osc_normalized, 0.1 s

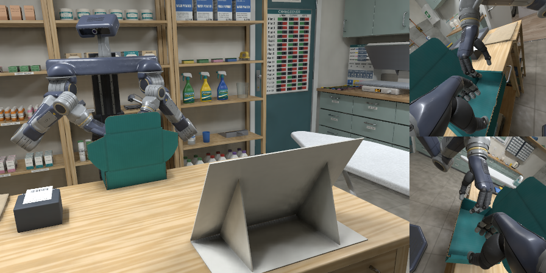R 467 -75 986, -16 7 -98, 28 96 3, 45, tips 15 17 124, 21 76 125, 4 77 125, -13 77 122, -27 79 109. L 426 40 988, -6 -14 -99, -72 69 -5, 50, tips 15 -14 124, 21 -79 125, 4 -79 125, -12 -80 121, -27 -82 109. Base. Camera 1774 -190 1347, -90 36 -25, 38 92 -3

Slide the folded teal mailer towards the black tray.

[0.034, -0.051, -0.020, 0.001, 0.012, 0.117, 0.05, 0.000, 0.000, 0.000, 0.000, 0.000, 0.000, 0.000, 0.000, 0.000, 0.000, 0.000, 0.000, 0.000, 0.000, 0.000, -0.017, -0.062, -0.003, -0.002, -0.013, 0.103, -0.04, 0.000, 0.000, 0.000, 0.000, 0.000, 0.000, 0.000, 0.000, 0.000, 0.000, 0.000, 0.000, 0.000, 0.000, 0.000, 0.000, 0.000, 0.000]
